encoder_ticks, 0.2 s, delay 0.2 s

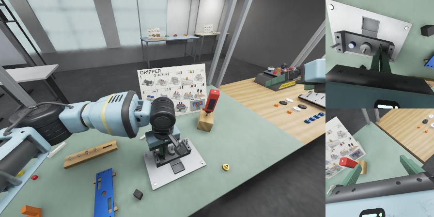R joints 134 79 -81 119 -107 81 -133, 517 -423 315, 71 -10 -70, -15 -99 0, 110. L joints 109 15 -87 105 84 -92 -67, 416 -1 74, 0 0 -100, -38 93 0, 5. Torso joints 421. Base. Head 0 40. Camera 191 0 489, 76 0 -64, 0 -100 0
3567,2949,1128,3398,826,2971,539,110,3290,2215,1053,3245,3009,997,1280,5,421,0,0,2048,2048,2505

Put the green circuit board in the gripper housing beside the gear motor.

3567,2949,1127,3398,826,2971,539,110,3287,2215,1051,3244,3006,999,1280,0,421,0,0,2048,2049,2505
